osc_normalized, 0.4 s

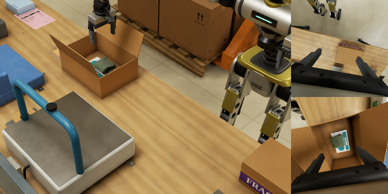R 537 -497 237, 0 -7 -100, 100 0 0, 100. L 340 276 375, 0 0 -100, 0 100 0, 110. Camera 1447 731 1234, -51 -54 -66, -73 69 0

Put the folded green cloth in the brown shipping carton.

done
